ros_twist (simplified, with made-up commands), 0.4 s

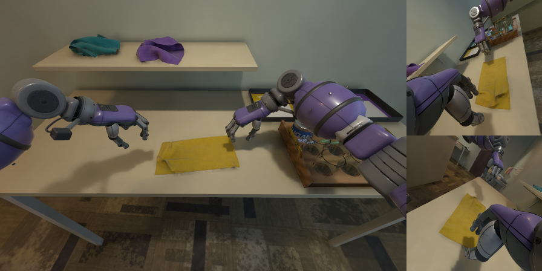R 576 -130 871, -1 8 -100, -5 100 8, 38, tips 15 20 124, 23 73 125, 6 73 125, -10 40 66. L 509 203 933, 6 -8 -100, -61 79 -10, 40, tips 15 -19 125, 24 -74 126, 6 -75 125, -10 -40 66. Base. Head 0 46. Camera 173 0 1294, 70 0 -72, 0 -100 0

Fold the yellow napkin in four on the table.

right_twist: {linear: {x: -0.006, y: 0.058, z: -0.075}, angular: {x: -0.06, y: 0.00, z: 0.08}}
right_gripper: {position: 0.026}
right_thumb: {thumb_x: 0.000, thumb_y: 0.019, thumb_z: -0.002}
right_index: {index_x: 0.000, index_y: -0.010, index_z: 0.000}
right_middle: {middle_x: 0.000, middle_y: -0.009, middle_z: -0.003}
right_ring: {ring_x: -0.001, ring_y: 0.000, ring_z: -0.005}
left_twist: {linear: {x: 0.000, y: 0.000, z: 0.000}, angular: {x: 0.00, y: 0.00, z: 0.00}}
left_gripper: {position: 0.040}
left_thumb: {thumb_x: 0.000, thumb_y: 0.000, thumb_z: 0.000}
left_index: {index_x: 0.000, index_y: 0.000, index_z: 0.000}
left_middle: {middle_x: 0.000, middle_y: 0.000, middle_z: 0.000}
left_ring: {ring_x: 0.000, ring_y: 0.000, ring_z: 0.000}
cmd_vel: {linear: {x: 0.000, y: 0.000}, angular: {z: 0.000}}
head: {pan: 0.00, tilt: 0.00}
